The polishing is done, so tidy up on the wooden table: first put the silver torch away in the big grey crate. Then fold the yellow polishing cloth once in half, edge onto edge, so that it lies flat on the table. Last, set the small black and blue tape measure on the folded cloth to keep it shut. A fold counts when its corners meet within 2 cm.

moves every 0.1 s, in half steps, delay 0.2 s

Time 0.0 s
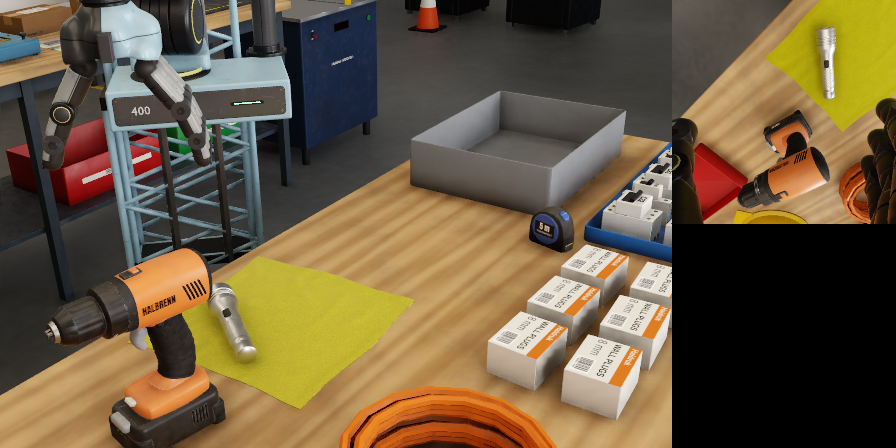C526 R430585481500600500599500515152t500408676i530590678m500590678r470590678e408471586

hold
R504504501500498500500t500503500i500497500m500497500r500497500
R512512504500496500500t500507500i500493500m500493500r500493500
R527526510500492500500t500510500i500490500m500490500r500490500
R542542517500486500500t500511499i500490499m500490499r500490499
R558560523500480500500t500509499i500490499m500490499r500490499
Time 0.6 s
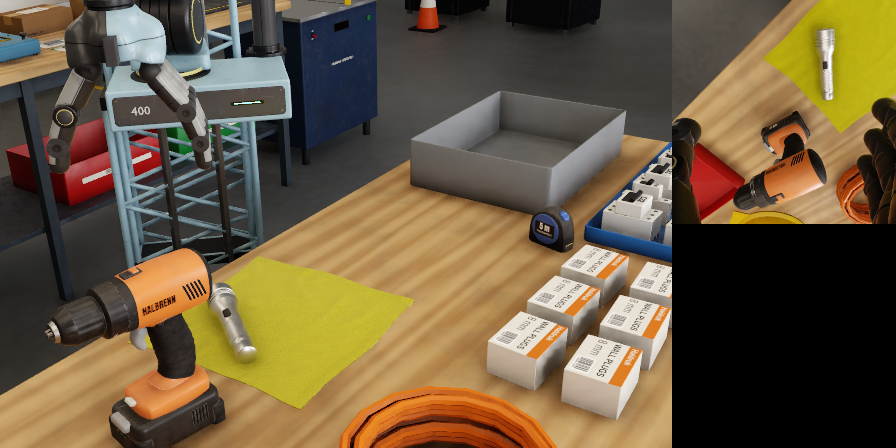C526 R432587482500600500599500516149t500413677i530585679m500585679r470585679e408471586

R569572525498476499500t500508500i500490500m500490500r500490500
R571582526498478499500t500507500i500489500m500489500r500489500
R568586526500482500500t500506500i500489500m500489500r500489500
R556592522500484500500t500507500i500488500m500488500r500488500
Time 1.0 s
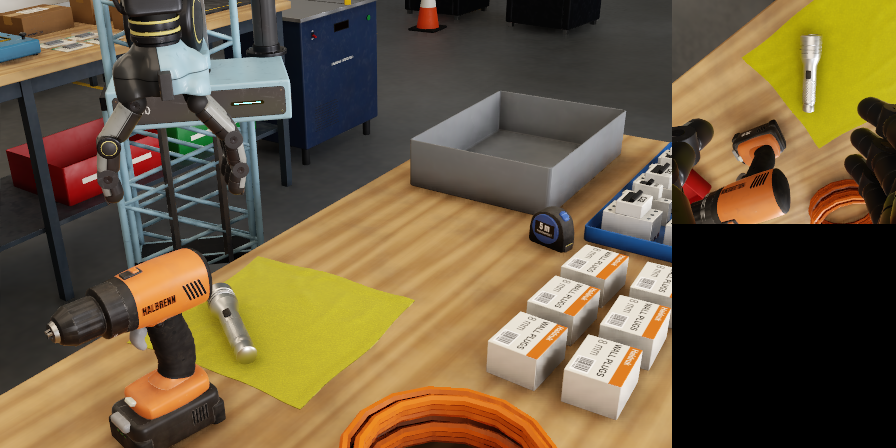C526 R444600487500600500595500531125t500423676i530572678m500572678r470572678e411473583

R544598515498488499500t500507499i500489500m500489500r500489500
R527598510498492499500t500508499i500488500m500488500r500488500
R514590505t500509499i500488500m500488500r500488500
R505570504t500509500i500488500m500488500r500488500
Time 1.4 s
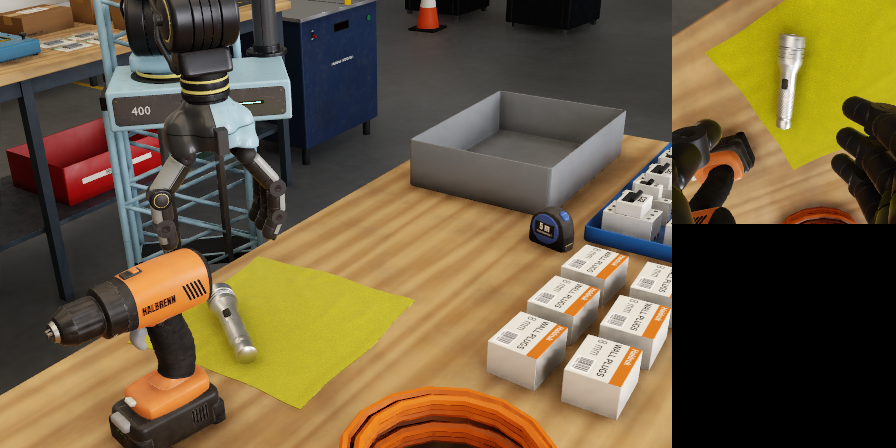C526 R455622491500600500591500541100t500432676i530556678m500556678r470556678e417480573

R500546503t500510500i500495500m500495500r500495500
R499522502t500511500i500495500m500495500r500495500
Rt500511500i500496500m500496500r500496500
Rt500510500
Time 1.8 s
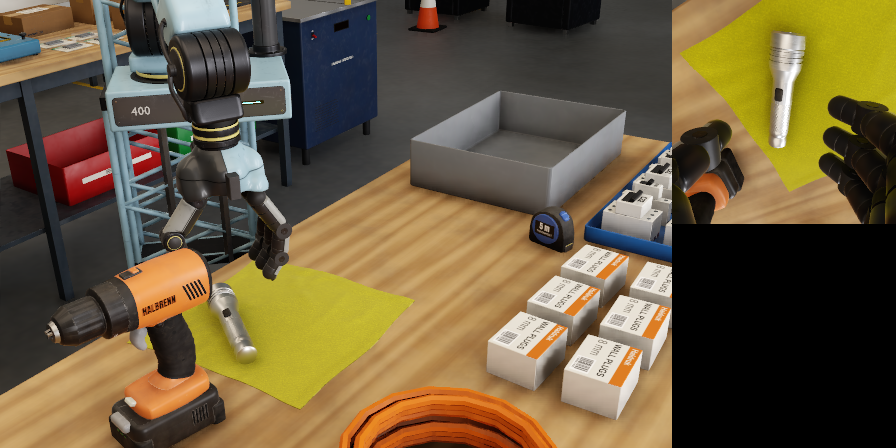C526 R456633492500600500591500541082t500441676i530547678m500547678r470547678e418484568

Rt500501500i500499500m500499500r500499500
R500500500t500506500i500495500m500495500r500495500
Rt500502500i500499500m500499500r500499500
R500504500500502500500t500505500
R499512502t500507500i500498500m500498500r500498500
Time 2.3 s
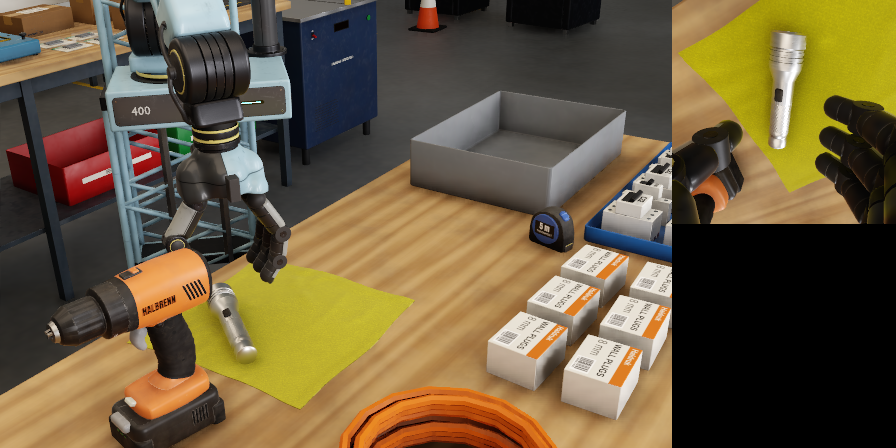C526 R456633492500600500591500541068t500451676i530542678m500542678r470542678e418485568

R496526505500506500500t500503500i500501500m500501500r500501500
R495542506500508500500
R495552506500506500500
R498558503
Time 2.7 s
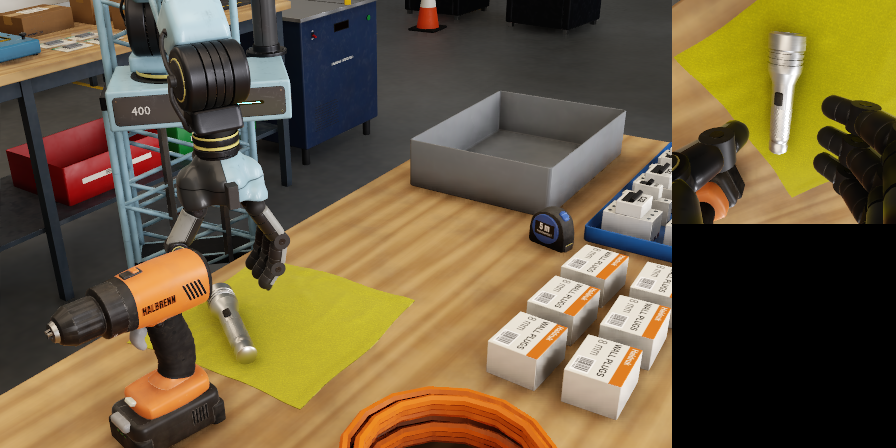C526 R455638492500600500593500537063t500455676i530542678m500542678r470542678e419486565

R499552502
R499544502
R500532500
R500524500
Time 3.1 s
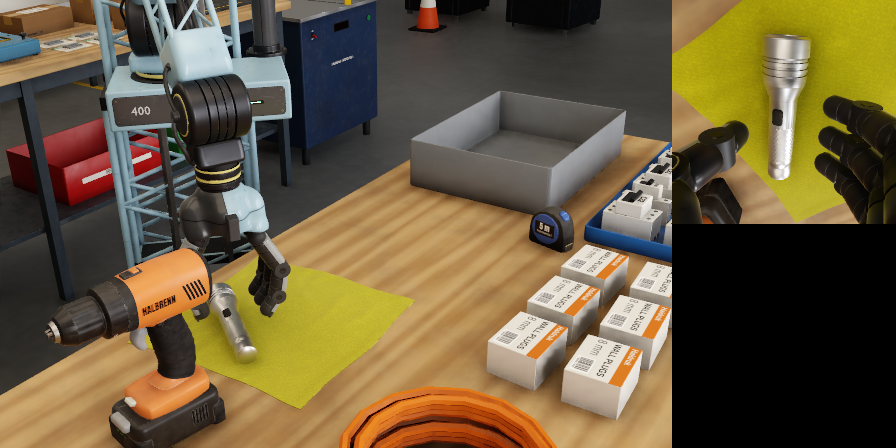C526 R455649493500600500593500537064t500455676i530543678m500543678r470543678e421492560

R500514500
hold
hold
hold
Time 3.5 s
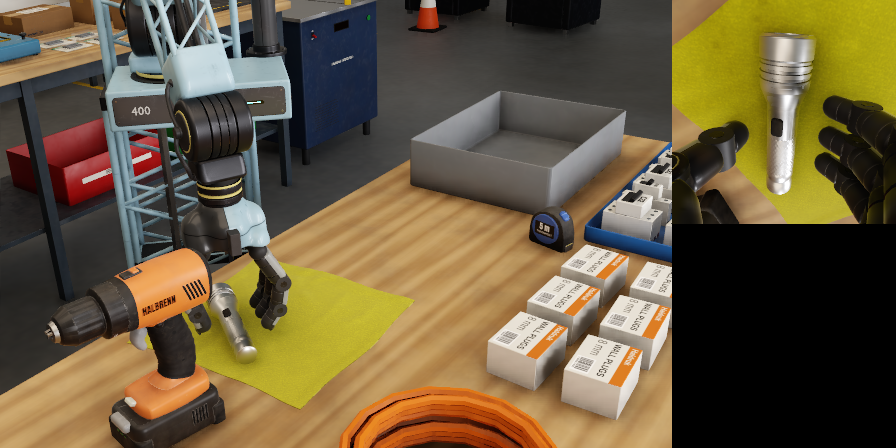C526 R455652493500600500593500537064t500455676i530543678m500543678r470543678e421494558

hold
R500504500t500504500i500496500m500496500r500496500
R500508500t500505500i500495500m500495500r500495500
R500512500i500495500m500495500r500495500
R500512500t500505500i500495500m500495500r500495500
Rt500505500i500495500m500495500r500495500
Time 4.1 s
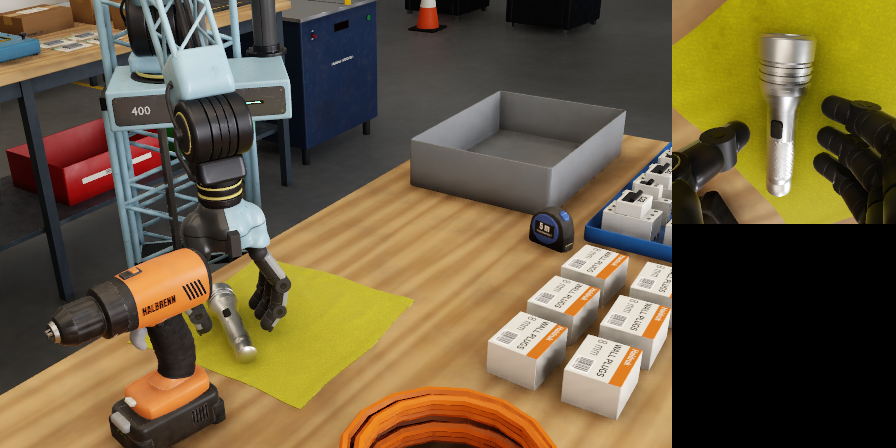C526 R455653493500600500593500537059t500457676i530540678m500540678r470540678e421494558

Rt500505500i500495500m500495500r500495500
Rt500505500i500495500m500495500r500495500
Rt500505500i500495500m500495500r500495500
Rt500505500i500495500m500495500r500495500
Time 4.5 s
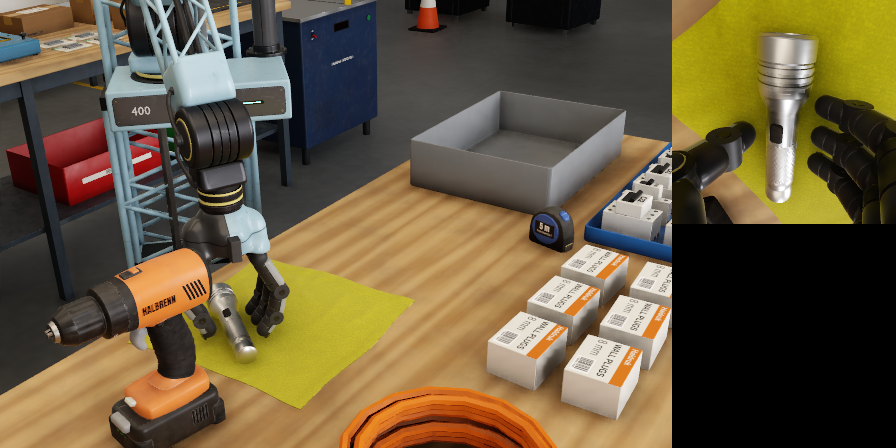C526 R455655493500600500593500537049t500462676i530535678m500535678r470535678e422495557

Rt500505500i500495500m500495500r500495500
Rt500505500i500495500m500495500r500495500
Rt500505500i500495500m500495500r500495500
Rt500505500i500495500m500495500r500495500
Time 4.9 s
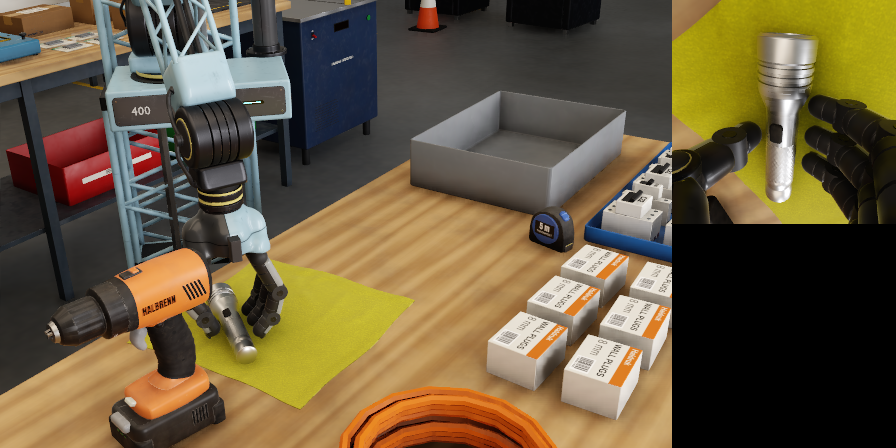C526 R455655493500600500593500537037t500468676i530529678m500529678r470529678e422495557

Rt500505500i500495500m500495500r500495500
Rt500501500i500495500m500495500r500495500
Rt500499500i500500499m500499500r500495500
Rt500508498i500497499m500497499r500497499
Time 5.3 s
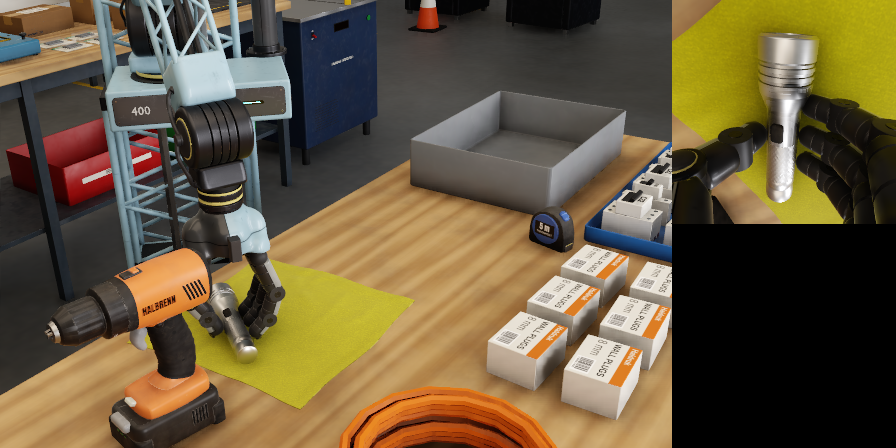C526 R455655493500600500593500537027t500473676i530524678m500523678r470523678e422495557

Rt500517494i500493497m500494497r500495497
Rt500524491i500489497m500490497r500492497
R501490498t500521492m500490497r500491497
R505474496i500489497m500489497r500489497
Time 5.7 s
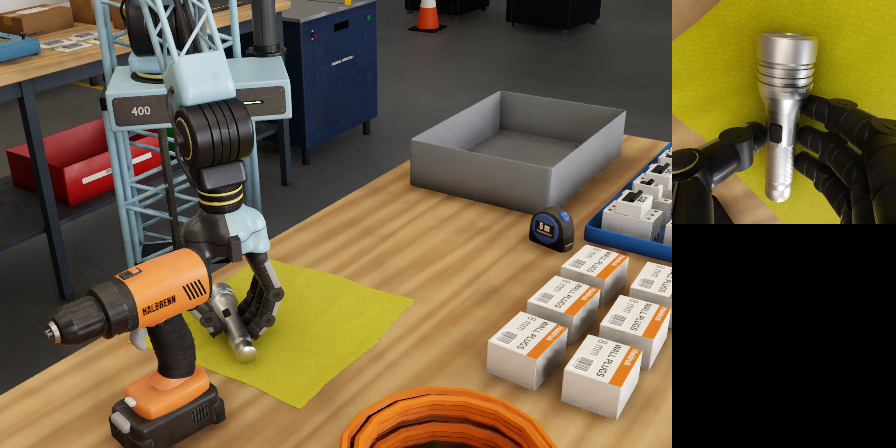C526 R455655493500600500593500537025t500474676i530522678m500522678r470521678e422495557

R509446494i500488496m500489496
R515424496
R530410507
R546412525500502500500
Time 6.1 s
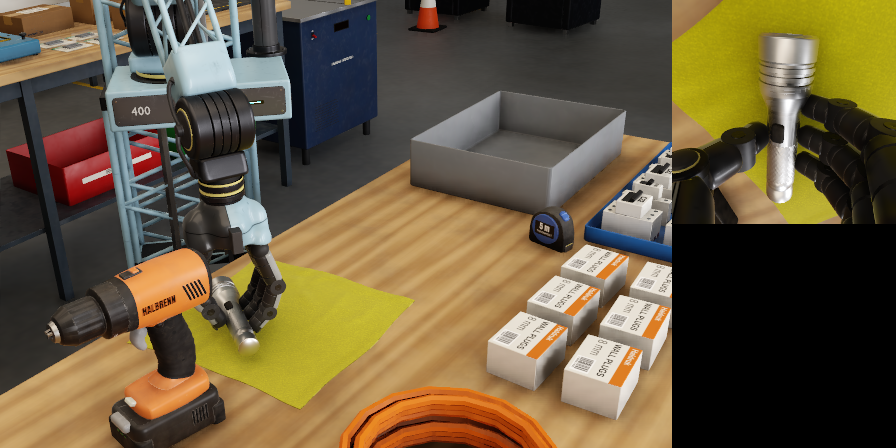C526 R456650492500600500593500537023t500475675i530522678m500522678r470521678e421492560

R564432548
R574458568502502501500
R578478579503504500500
R577486583
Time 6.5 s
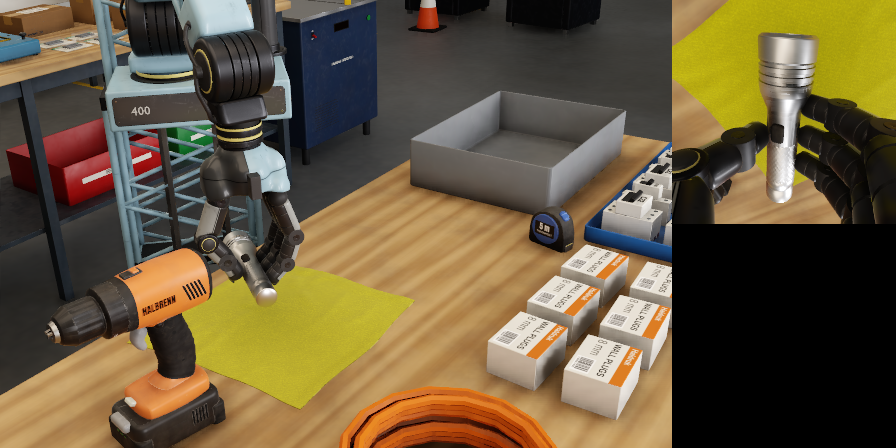C526 R465633497500600499593500536023t500475675i530522678m500522678r470521678e423483570

R576488585500502500500
R578486586500502500500
R579488587e543482543
R576488585503502500500
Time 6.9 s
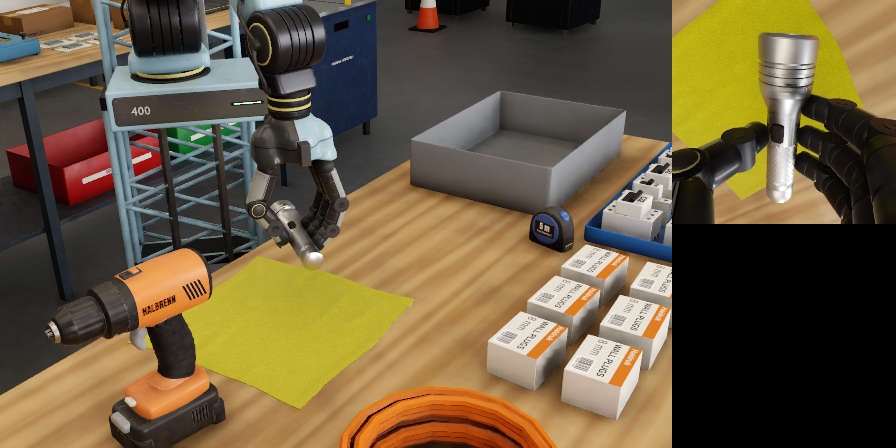C526 R481629514500600499594500534023t500475675i530522678m500522678r470521678e431478579

R576488585503504500500
R576488585
R579488585500502500500
R579488585500502500500
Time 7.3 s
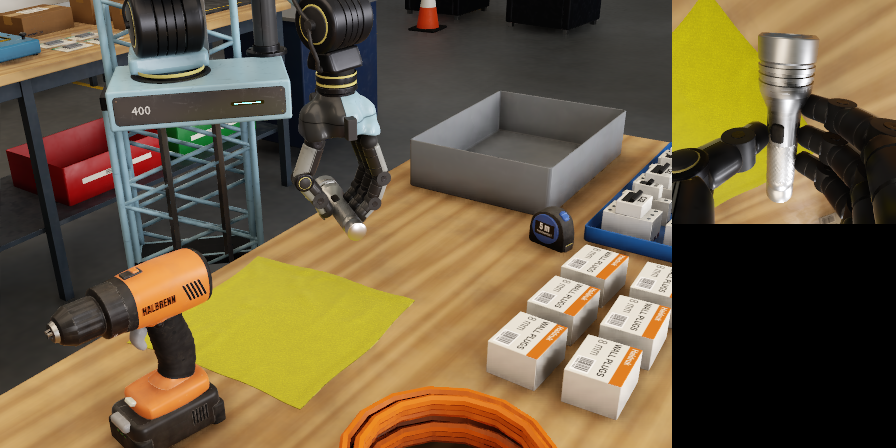C526 R498627534500600500595500531023t500475675i530522678m500522678r470521678e441473590

R577488583501504498500
R576488585
R576488585503502500500
R578488586502502501500
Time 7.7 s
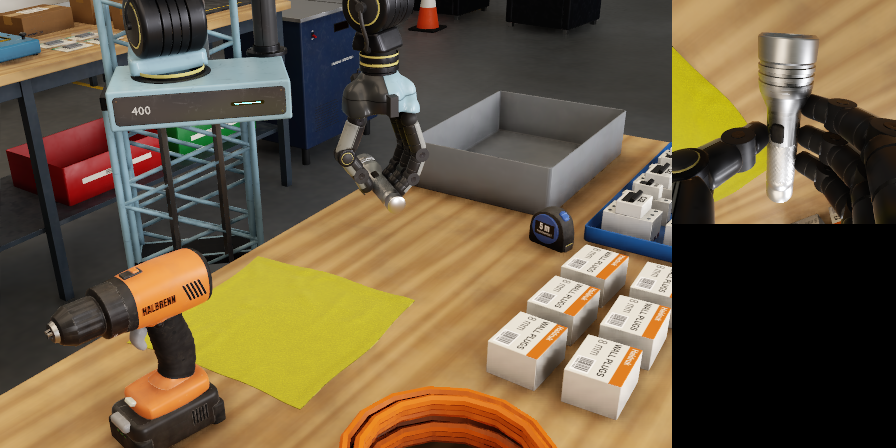C526 R513625549500600500596500530023t500475675i530522678m500522678r470521678e446472596

R576488585
R575490587501502498500
R575490587501504498500
R575492587
